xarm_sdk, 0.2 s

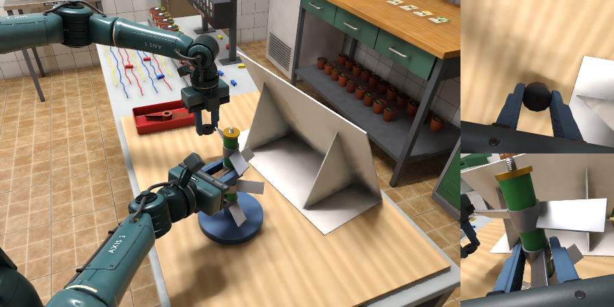R 561 191 169, 67 72 -18, 73 -68 0, 33. L 516 419 112, 0 0 -100, 90 43 0, 33. Camera 525 -356 656, 5 77 -63, 100 -6 0
right.set_servo_cartesian([561.3, 191.3, 168.9, -179.6, -79.8, 46.7])
right.set_gripper_position(253)
left.set_servo_cartesian([516.0, 418.8, 112.0, 179.9, -0.1, 115.5])
left.set_gripper_position(258)

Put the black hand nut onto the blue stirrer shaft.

right.set_servo_cartesian([561.4, 191.4, 168.7, -179.5, -79.8, 46.6])
right.set_gripper_position(3)
left.set_servo_cartesian([518.5, 405.1, 144.9, 180.0, -0.1, 115.5])
left.set_gripper_position(3)
